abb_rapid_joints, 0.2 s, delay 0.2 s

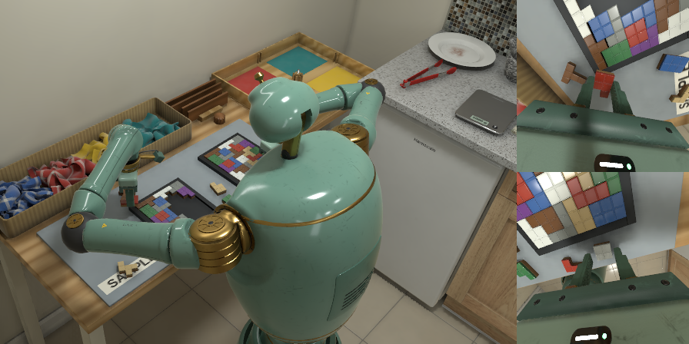R joints 90 72 -87 141 -133 106 41, 350 -271 47, -1 0 -100, -9 -100 0, 40. L joints 87 34 -73 100 122 -124 -22, 523 152 70, 0 0 -100, -78 63 0, 31. Torso joints 224. Base. Camera -439 812 1215, 46 -59 -67, -73 -67 9
T_ROB_R: MoveAbsJ [89.5,72.3,-86.5,141.4,-133.1,105.5,40.8], vmax, fine, tool0;
T_ROB_R: g_MoveTo 39.7;
T_ROB_L: MoveAbsJ [87.1,33.9,-72.7,100.1,121.5,-124.4,-22.4], vmax, fine, tool0;
T_ROB_L: g_MoveTo 30.9;
Set_torso [224.4];
Set_base [0.0,0.0,0.0];

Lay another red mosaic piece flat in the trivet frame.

T_ROB_L: MoveAbsJ [86.4,27.8,-72.4,100.6,121.9,-127.0,-32.2], vmax, fine, tool0;
T_ROB_L: g_MoveTo 28.1;
Set_base [0.2,0.2,0.0];
